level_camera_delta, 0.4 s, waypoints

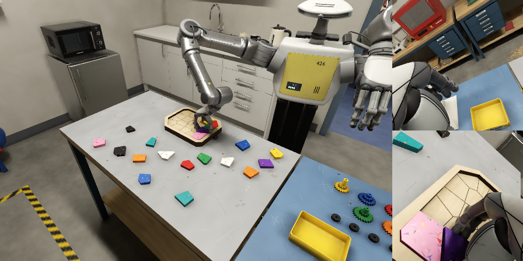R 38 652 923, 9 99 -4, -81 10 58, 55, tips 12 13 134, 26 84 136, 7 85 135, -11 46 60. L 432 304 510, 0 100 0, 42 0 91, 104, tips 9 10 133, 25 -112 135, 7 -113 135, -11 -113 131. Base. Camera 1543, 0 58 81, 100 0 0

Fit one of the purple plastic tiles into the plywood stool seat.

R501500500500500500501t500499500i500501500m500501500r500499500 L500500500 B500500500
